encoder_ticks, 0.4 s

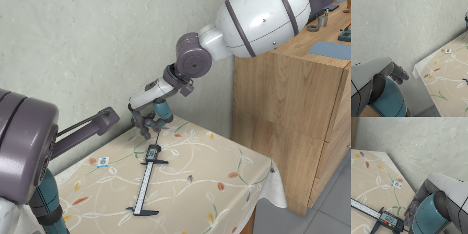R joints -31 134 46 95 95 -23 14, 853 -230 781, 4 3 -100, 84 55 4, 0, tips 33 57 102, 25 66 155, 8 54 97. L joints 85 32 -33 128 37 -115 49, 680 126 915, 0 0 -100, -100 0 0, 119, tips 21 14 152, 30 -130 154, 6 -130 154. Torso joints 279. Camera 340 172 1261, 59 -58 -56, -73 -67 -8
1690,3570,2573,3129,3130,1783,2202,0,33,57,102,25,66,155,8,54,97,3020,2408,1673,3499,2470,736,2611,119,21,14,152,30,-130,154,6,-130,154,279

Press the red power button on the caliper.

1692,3545,2558,3167,3004,1850,2311,0,30,55,100,25,62,154,9,55,93,3019,2408,1673,3500,2469,737,2611,119,21,14,152,30,-130,154,6,-130,154,280
